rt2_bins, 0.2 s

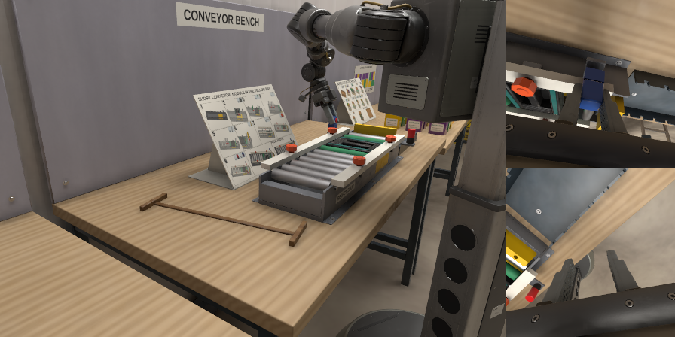R 411 -342 1047, 0 0 -100, 0 -100 0, 46. L 539 2 948, -42 -24 -88, 50 -87 0, 25. Base. Camera -570 850 1214, 86 -39 -33, -41 -91 1

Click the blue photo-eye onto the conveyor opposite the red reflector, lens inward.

0 128 128 128 128 128 128 147 127 128 123 128 128 128 255 128 128 128
